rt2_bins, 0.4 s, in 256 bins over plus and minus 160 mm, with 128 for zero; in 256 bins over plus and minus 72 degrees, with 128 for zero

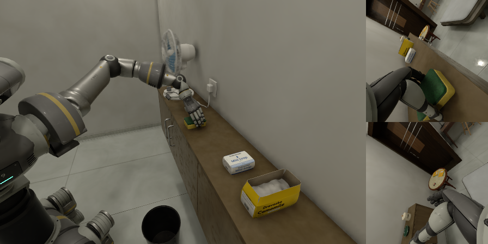R 491 -380 304, 67 74 -2, 66 -61 -43, 81, tips 13 -10 103, 18 89 104, 3 90 105, -11 90 102, -24 88 86. L 479 633 23, 23 23 -95, -71 71 0, 77, tips 13 3 105, 18 -86 105, 3 -88 105, -11 -85 102, -23 -85 87. Camera 790 -53 457, -41 76 -51, 89 46 -3

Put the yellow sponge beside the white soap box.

0 128 128 128 128 128 128 0 128 128 128 128 128 128 128 128 128 128 128 128 128 128 128 128 128 128 128 128 128 38 128 122 128 128 132 128 128 133 128 128 133 128 128 132 130
